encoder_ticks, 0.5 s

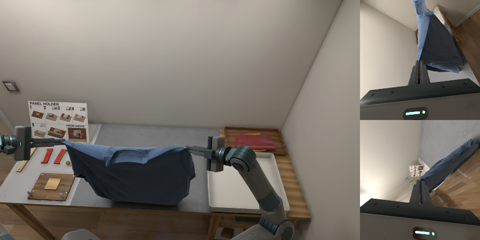R joints 76 62 -22 117 -73 81 -50, 537 -267 573, 52 70 -49, -69 1 -72, 4. L joints 74 60 -18 115 -73 85 -53, 543 278 573, 51 -71 -49, -69 1 -72, 2. Torso joints 736. Base. Camera -80 -245 1349, 71 2 -70, 5 -100 2
2916,2757,1792,3380,1219,2968,1481,4,2888,2731,1842,3352,1215,3012,1450,2,736,0,0,2048

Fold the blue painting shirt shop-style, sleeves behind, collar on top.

3061,2690,1762,3289,1215,3050,1501,0,3039,2674,1806,3257,1215,3085,1469,1,736,0,0,2048
